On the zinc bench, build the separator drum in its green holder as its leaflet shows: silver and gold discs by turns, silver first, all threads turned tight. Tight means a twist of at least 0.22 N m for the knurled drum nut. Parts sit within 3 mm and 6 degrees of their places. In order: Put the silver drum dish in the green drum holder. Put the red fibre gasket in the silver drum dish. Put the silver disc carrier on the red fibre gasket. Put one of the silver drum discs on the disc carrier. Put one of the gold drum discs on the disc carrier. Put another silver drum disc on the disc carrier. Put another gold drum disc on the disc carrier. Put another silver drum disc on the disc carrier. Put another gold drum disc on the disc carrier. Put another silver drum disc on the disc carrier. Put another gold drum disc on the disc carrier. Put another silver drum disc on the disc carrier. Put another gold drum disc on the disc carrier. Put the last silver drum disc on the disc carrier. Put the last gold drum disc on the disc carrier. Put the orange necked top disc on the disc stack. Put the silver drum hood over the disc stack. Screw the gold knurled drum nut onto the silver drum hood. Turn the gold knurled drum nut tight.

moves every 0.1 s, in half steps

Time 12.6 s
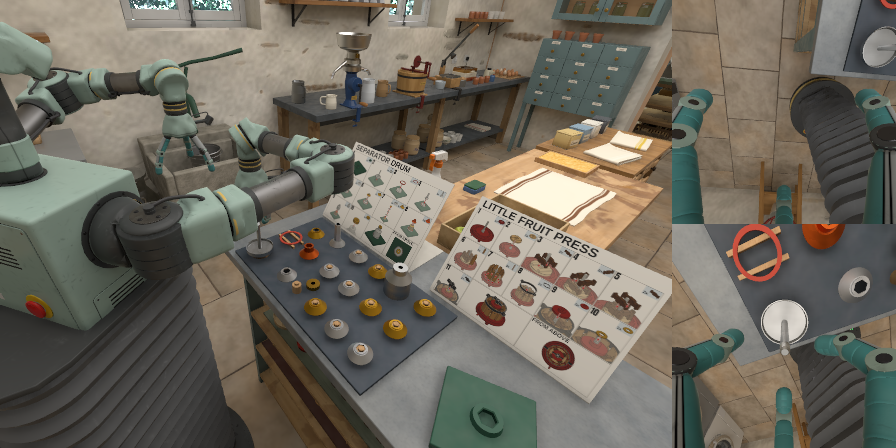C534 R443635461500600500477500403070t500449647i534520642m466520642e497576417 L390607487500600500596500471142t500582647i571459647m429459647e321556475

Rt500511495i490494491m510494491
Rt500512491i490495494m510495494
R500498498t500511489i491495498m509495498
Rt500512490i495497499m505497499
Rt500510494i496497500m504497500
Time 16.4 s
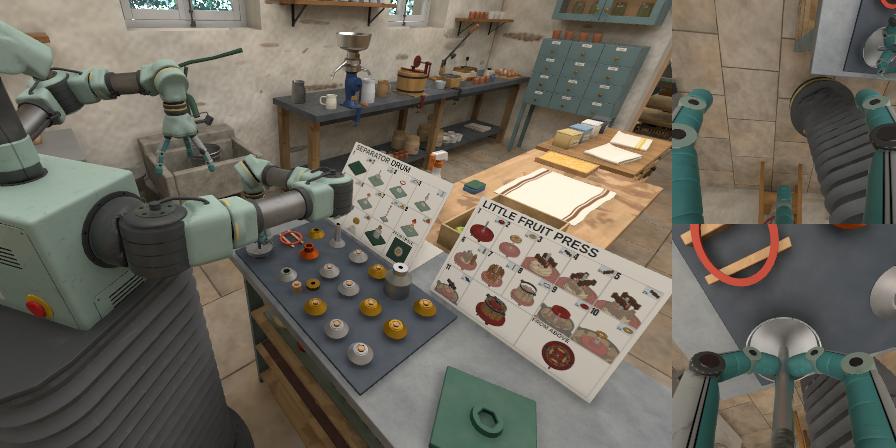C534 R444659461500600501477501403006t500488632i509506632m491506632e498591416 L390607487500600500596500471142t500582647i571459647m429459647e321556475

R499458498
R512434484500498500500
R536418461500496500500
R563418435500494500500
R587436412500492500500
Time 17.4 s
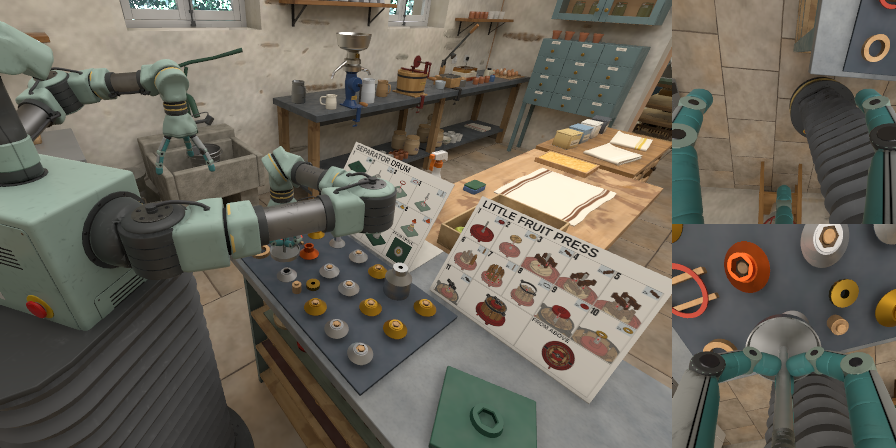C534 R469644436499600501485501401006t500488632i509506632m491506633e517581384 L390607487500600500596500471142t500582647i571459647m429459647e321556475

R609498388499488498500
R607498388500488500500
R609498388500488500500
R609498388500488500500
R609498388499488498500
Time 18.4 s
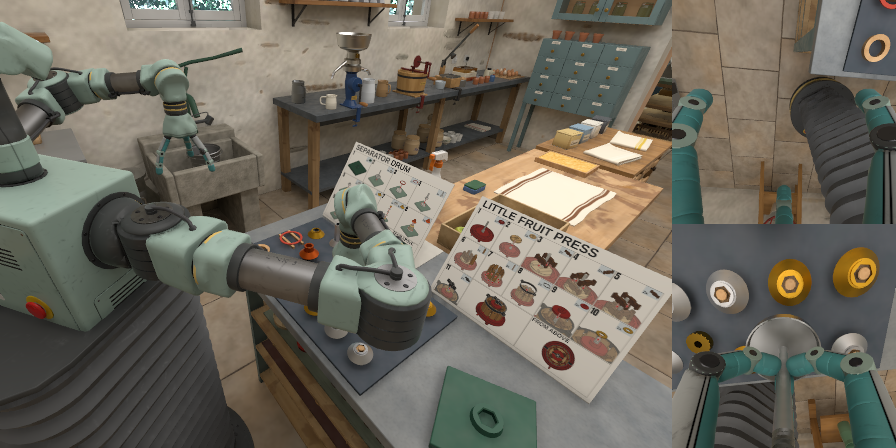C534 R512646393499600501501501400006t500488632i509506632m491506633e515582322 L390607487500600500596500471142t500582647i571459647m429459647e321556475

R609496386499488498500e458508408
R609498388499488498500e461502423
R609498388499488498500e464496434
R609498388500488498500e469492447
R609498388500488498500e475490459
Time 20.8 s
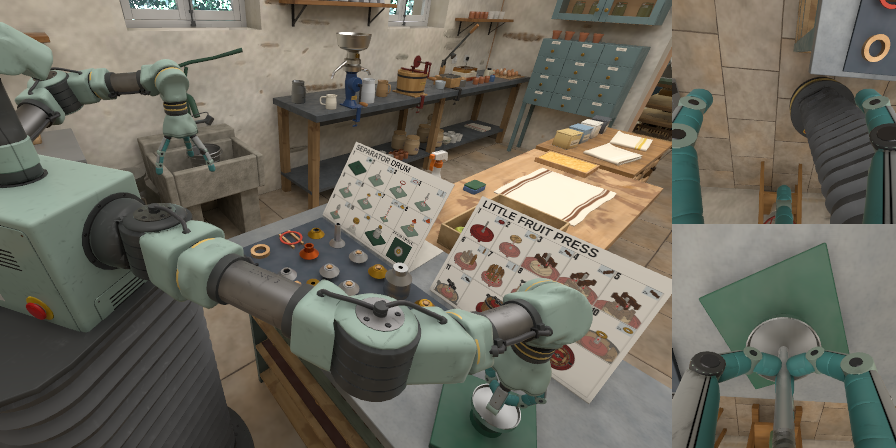C534 R576648331500600501522501402006t500489632i509506632m491506633e508581308 L390607487500600500596500471142t500582647i571459647m429459647e320556475

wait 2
Rt500518485i478486476m522487476
R496498499498500500500
R494502499
R494506501498500501500
R494508501
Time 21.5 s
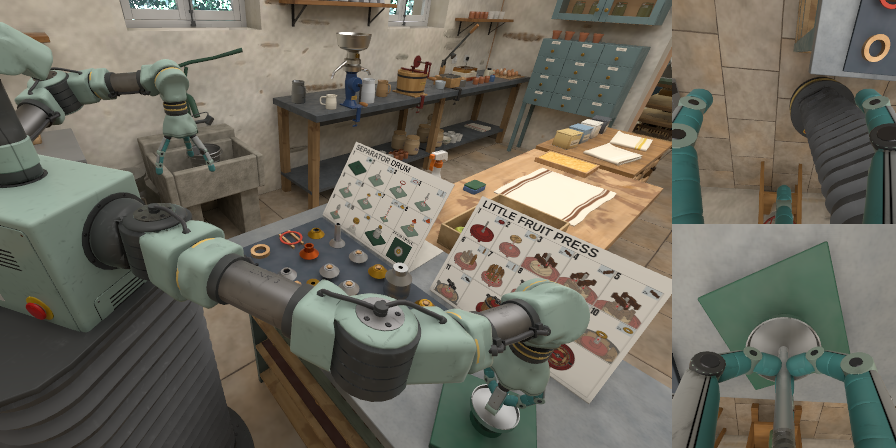C534 R575649331500600500522500402006t500489632i509506632m491506632e508581308 L390607487500600500596500471142t500582647i571459647m429459647e320556475

R494508499
R496508499
R496508499498500500500
R496508499
R496510499
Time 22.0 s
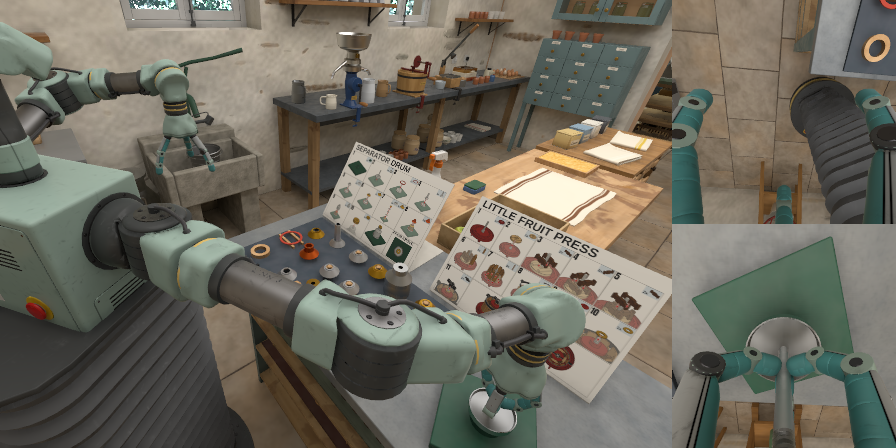C534 R575652331500600499521499402006t500489632i509506632m491506632e509582309 L390607487500600500596500471142t500582647i571459647m429459647e320556475

R496510499
R496510499
R496508499
R497510497
R497506497
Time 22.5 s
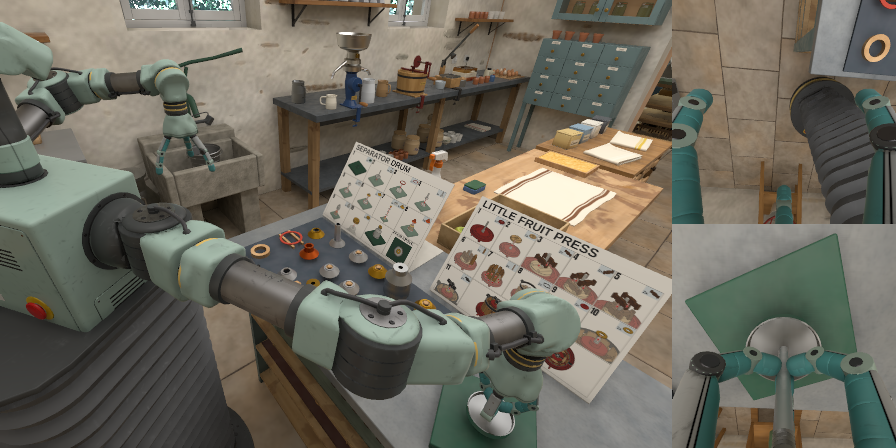C534 R575655331500600499521499402006t500489632i509506632m491506633e509582310 L390607487500600500596500471142t500582647i571459647m429459647e320556475

R496502499
hold
R496498499
hold
hold
R498494500
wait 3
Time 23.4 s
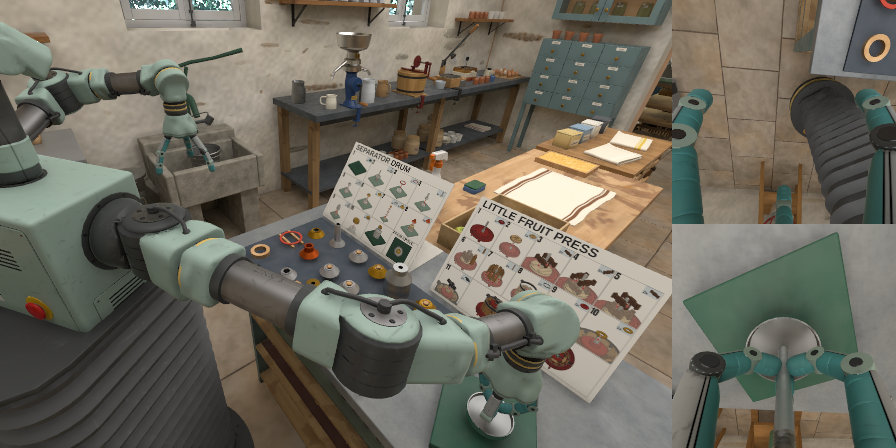C534 R575656331500600499521499402006t500489632i509506632m491506632e509583310 L390607487500600500596500471142t500582647i571459647m429459647e321556475

R496494499
hold
hold
hold
R496492499
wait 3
R496496499t500515488i480488481m519488481
Rt500507495i491494493m509494493
Rt500499500i500500501m500500501
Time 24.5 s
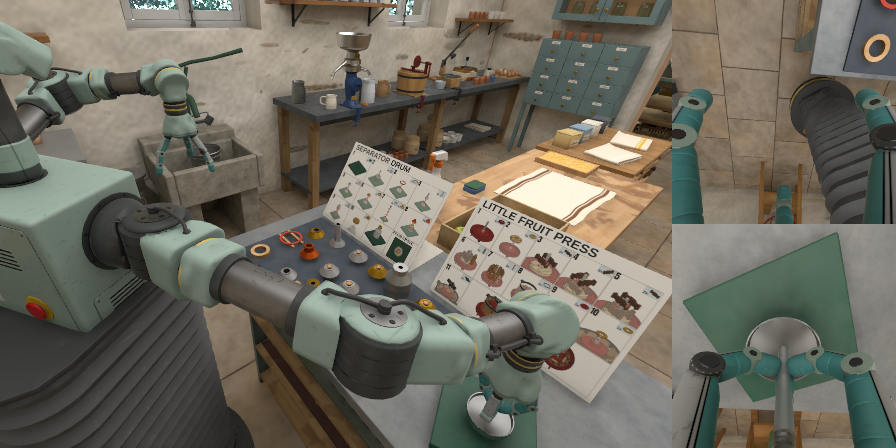C534 R575655331500600499521499402006t500488632i509506633m491506633e509582310 L390607487500600500596500471142t500582647i571459647m429459647e320556475

Rt500498500i501501500m499501500
Rt500497500i503502500m497502500
Rt500496500i503502499m497502499
Rt500491500i509504499m490505499
Rt500493500m492504500
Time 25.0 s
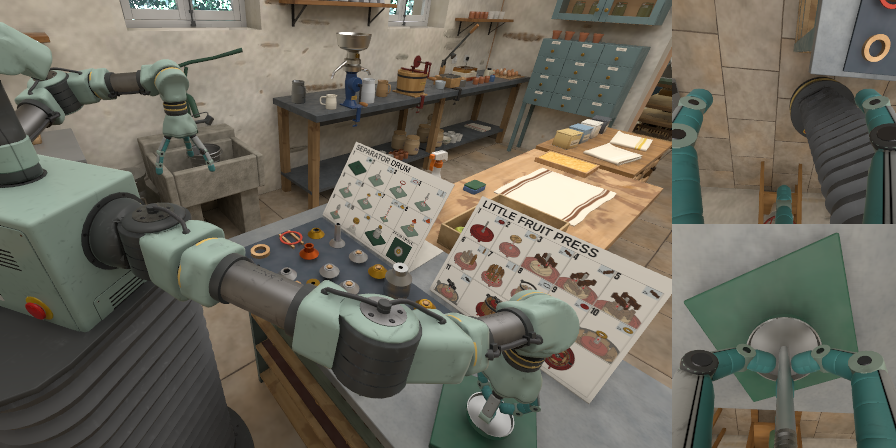C534 R575655331500600499521499402020t500481633i516509632m485510632e509583310 L390607487500600500596500471142t500582647i571459647m429459647e321556475

Ri506503500
Ri502501500m498501500
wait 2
R497496497
R497480497
R497456497
R497418497
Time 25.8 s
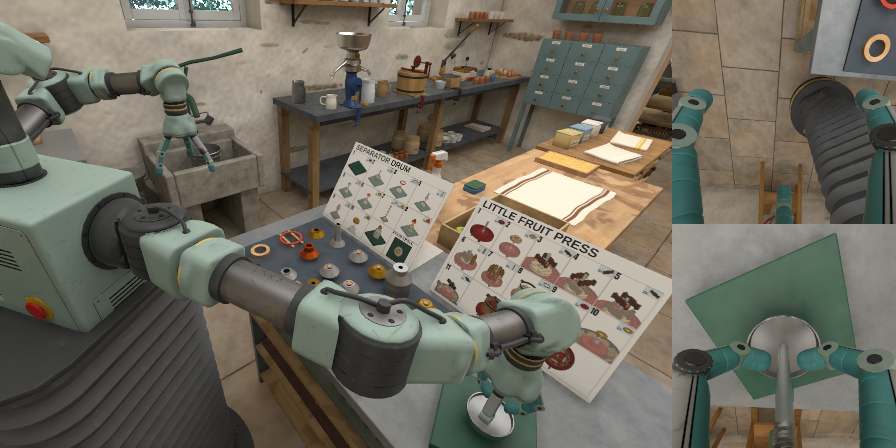C534 R575653331500600498521499402028t500478632i519511632m481511632e509582310 L390607487500600500596500471142t500582647i571459647m429459647e321556475

R496388501
R484372515e495460495
R471374534e493460494
R450402564e490472489
R431438590e494484492
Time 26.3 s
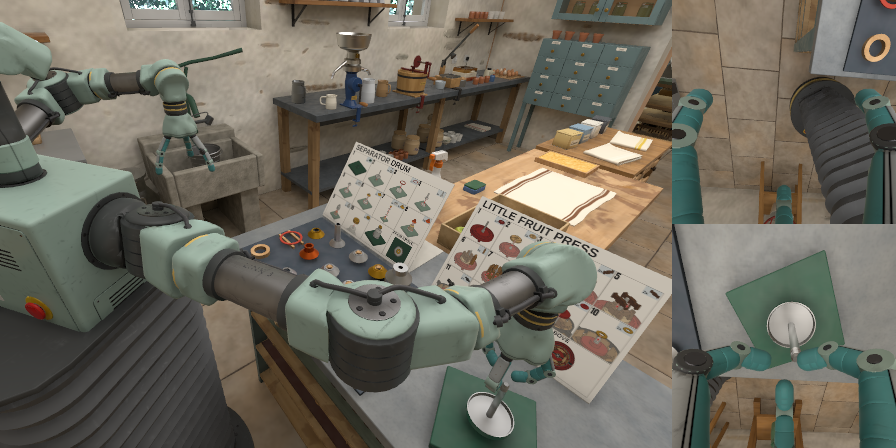C534 R572632335500600499521499402028t500478632i519511632m481511632e507574307 L390607487500600500596500471142t500582647i571459647m429459647e321556475

R416474611e497504495
R408498618
R405512621502500500500
R405518621
R405522621
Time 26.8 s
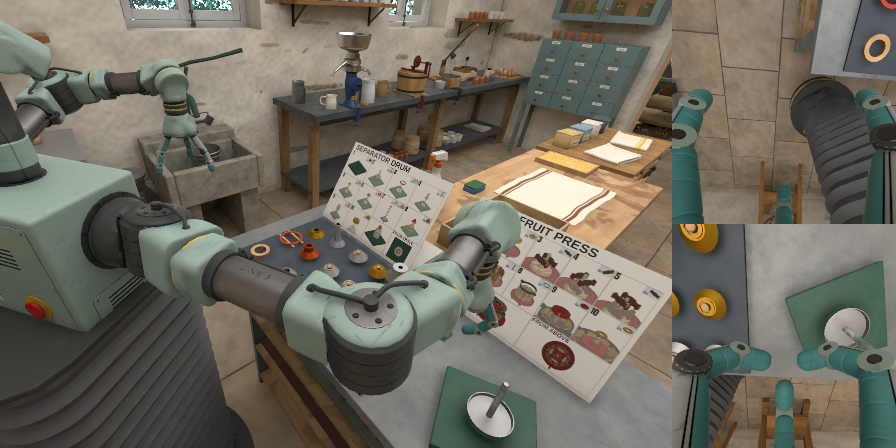C534 R556631358500600499521499402028t500478632i519511632m481511632e507576307 L390607487500600500596500471142t500582647i571459647m429459647e321556475

R407522622
R407522622
R407522622e534522564
R405522621
R405522621
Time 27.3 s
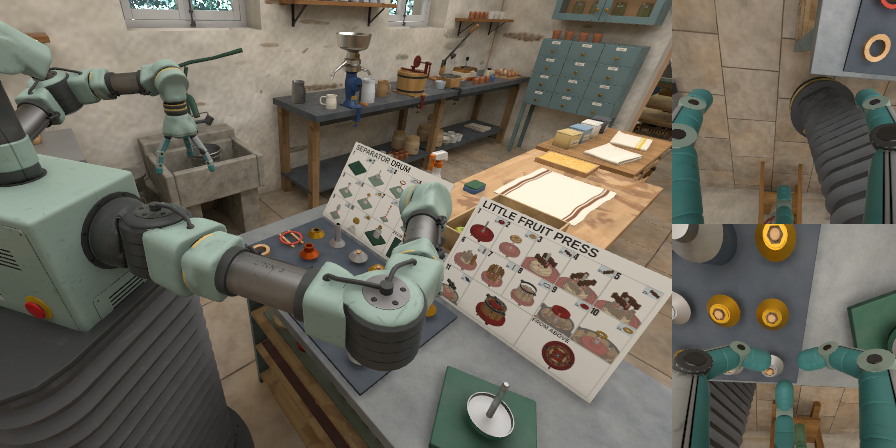C534 R539636382500600499521499402028t500478632i519511632m481511632e513579317 L390607487500600500596500471142t500582647i571459647m429459647e321556475

R407520622502500500500
R405522621
R405522621
R405522621
R407522622
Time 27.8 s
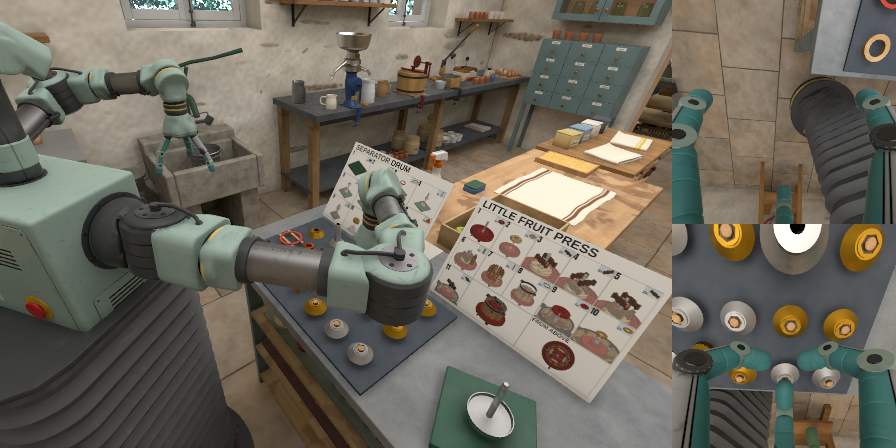C534 R523640404500600499521499402028t500478632i519511632m481511632e519582336 L390607487500600500596500471142t500582647i571459647m429459647e321556475

R407522622
R407522622
R407522622e499520642
R405522621502500500500e490518644
R405520621
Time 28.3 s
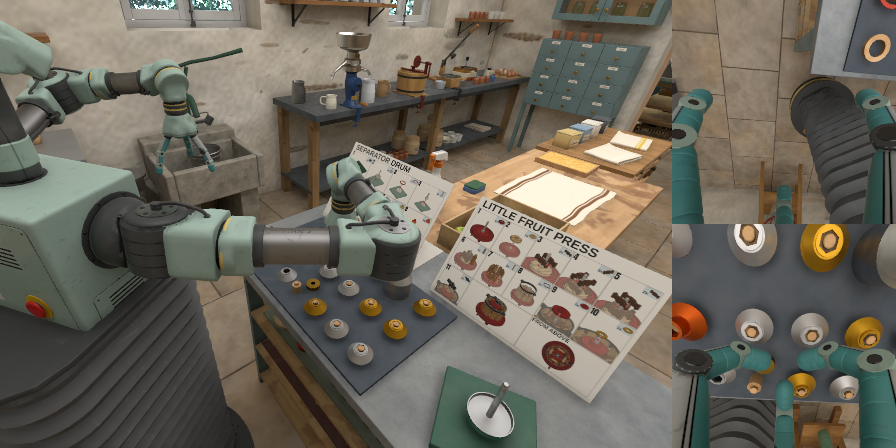C534 R504646431500600499521499402028t500478632i519511632m481511632e521585362 L390607487500600500596500471142t500582647i571459647m429459647e321556475

R405520621
R407520622
R407522622
R407522622
R406522619
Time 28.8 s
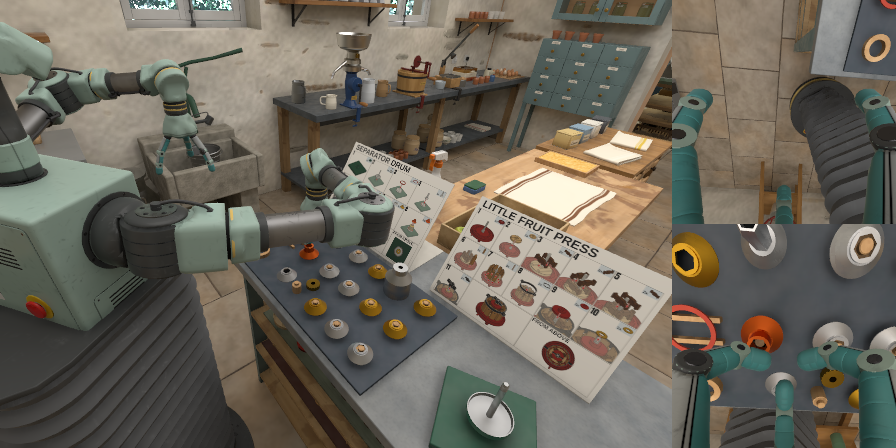C534 R487651455500600499521499402028t500478632i519511632m481511632e514589390 L390607487500600500596500471142t500582647i571459647m429459647e321556475

R406522619
R408522618502500499500
R411522616
R421518600
R436514579
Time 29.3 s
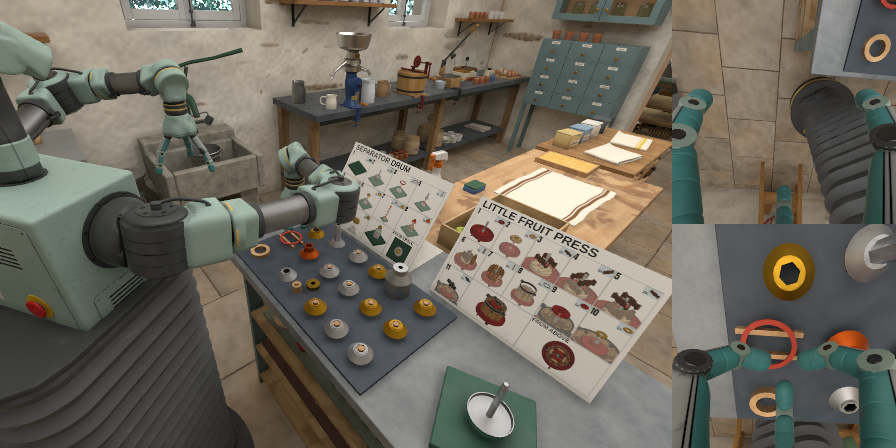C534 R470656478500600500521500402028t500478632i519511632m481511632e499593414 L390607487500600500596500471142t500582647i571459647m429459647e321556475

R457508551
hold
hold
hold
hold
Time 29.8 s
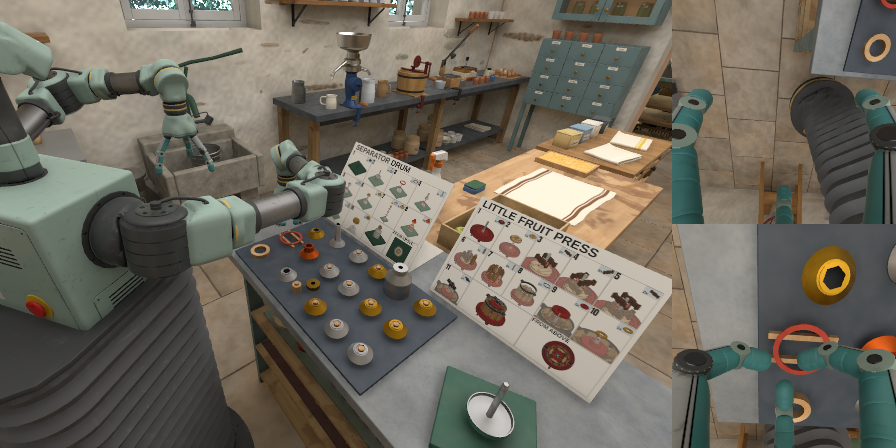C534 R465657485500600500521500402028t500478632i519511632m481511632e493594420 L390607487500600500596500471142t500582647i571459647m429459647e321556475

hold
hold
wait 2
R501496496
hold
hold
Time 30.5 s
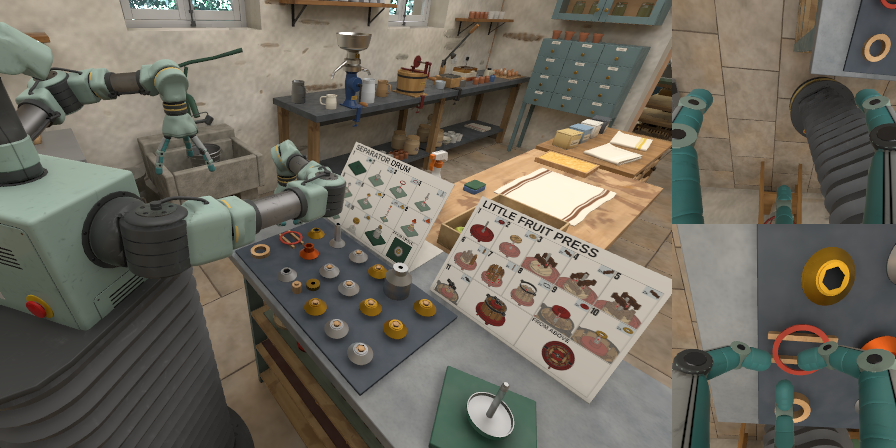C534 R465657485500600500521500402028t500478632i519511632m481511632e493594420 L390607487500600500596500471142t500582647i571459647m429459647e321556475

hold
R499514498
R501532496
R501550496
R501554496
R500548498
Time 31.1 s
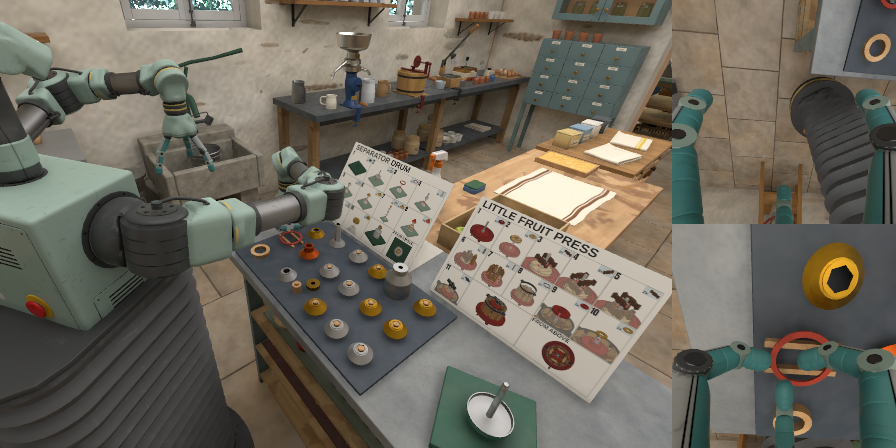C534 R465662485500600500521500402028t500478632i519511632m481511632e493597420 L390607487500600500596500471142t500582647i571459647m429459647e321556475

R500536498
R500520498
hold
hold
R499498498
hold
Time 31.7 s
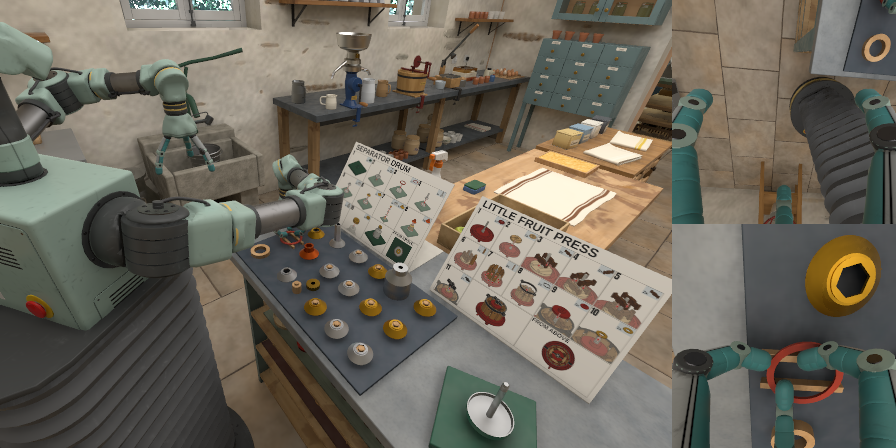C534 R465668485500600500521500402028t500478632i519511632m481511632e492600419 L390607487500600500596500471142t500582647i571459647m429459647e321556475

hold
Rt500506500i496498500m504497500
hold
Ri496498500
Rt500504500i496498500m504497500
Rt500503500i496498500m504498500
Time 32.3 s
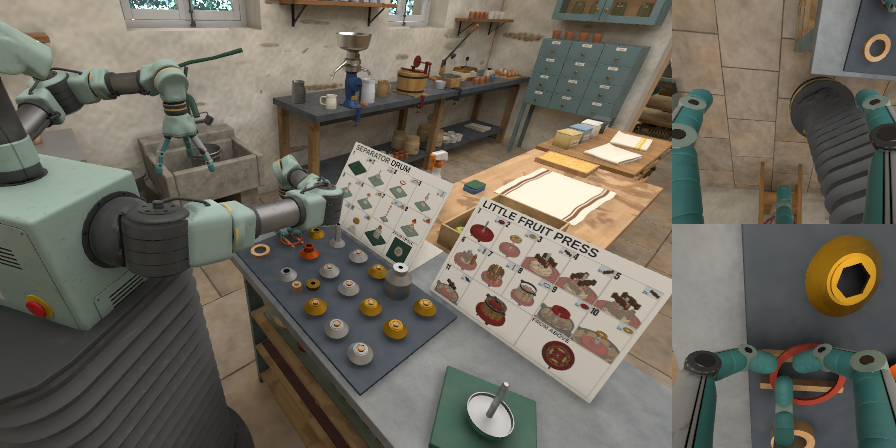C534 R465668485500600500521500402016t500485632i515509632m486508633e492600419 L390607487500600500596500471142t500582647i571459647m429459647e321556475

Rt500503500i496498500m504498500
Rt500504500i496497500m504498500
Rt500504500i496497500m504497500
Rt500499500i496497500m504497500
Ri496497500m504496500
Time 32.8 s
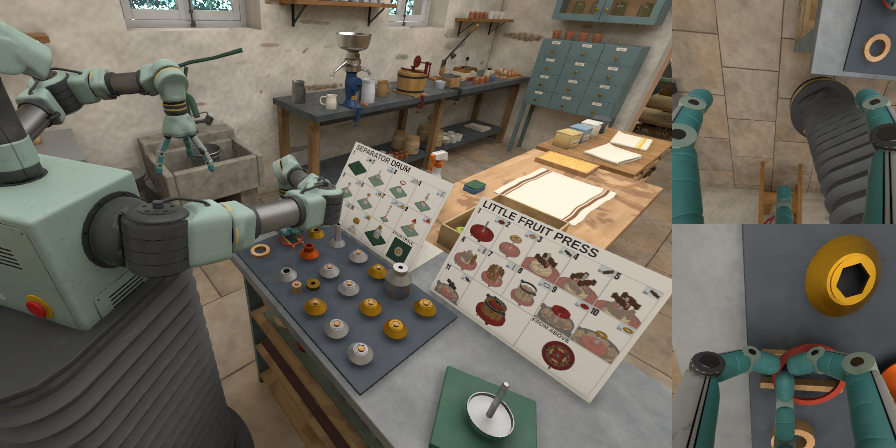C534 R465668485500600500521500402007t500487633i509506633m491506633e492600419 L390607487500600500596500471142t500582647i571459647m429459647e321556475

Rt500499499i495497499m505496499
R499498498i495497499m505497499
Rt500502499i499499499m502499498
Rt500504498i496498497m504498496
Rt500505497i496498495m504497495
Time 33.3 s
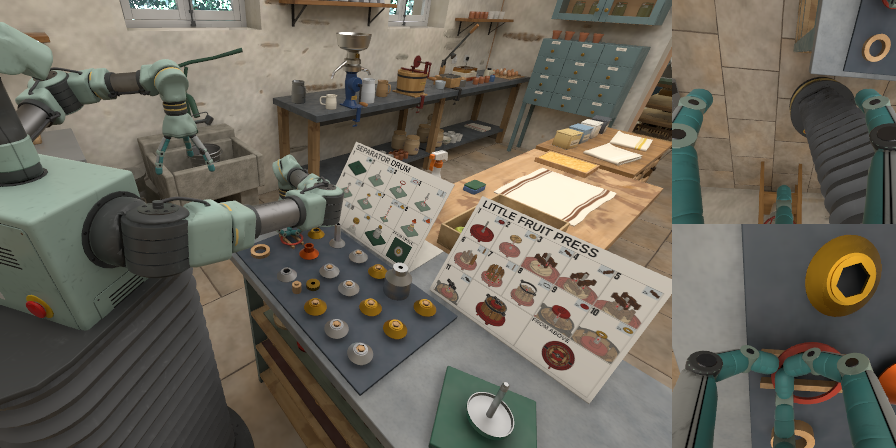C534 R465668485500600500521500402004t500486633i507504633m494504633e492600419 L390607487500600500596500471142t500582647i571459647m429459647e321556475

Ri495497496m505497496
hold
hold
R499488498
R499478498
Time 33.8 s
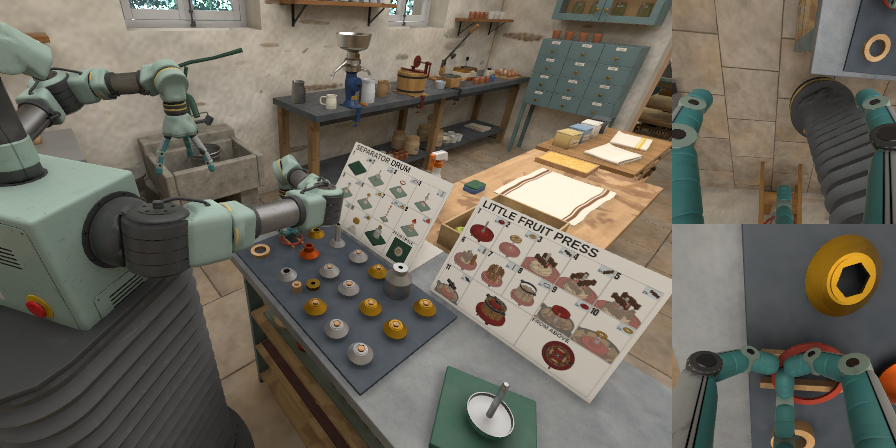C534 R465668485500600500521500402004t500486633i507505633m494504633e492600419 L390607487500600500596500471142t500582647i571459647m429459647e321556475

R501460496
R504444491500502500500
R514418477
R526398461500504500500
R543394438500504500500
